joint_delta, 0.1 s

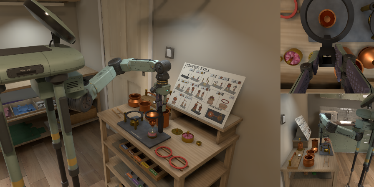R joints -27 107 77 105 -110 -97 -82, 633 -222 185, 0 0 -100, -1 100 0, 27. Torso joints 620. Base. Camera -121 -1011 715, 56 74 -38, 80 -61 0

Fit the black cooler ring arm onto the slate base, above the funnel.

R498489517513513517497490 T501
